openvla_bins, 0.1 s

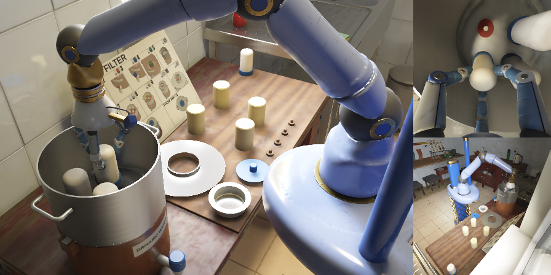R -222 35 857, 1 78 63, -84 35 -42, 42, tips 0 -28 146, 27 15 146, -24 15 146. Base. Camera 805, -1 -79 -62

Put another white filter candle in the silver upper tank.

128 128 128 128 128 128 78 128 128 128 128 129 128 128 129 128 128 128 128
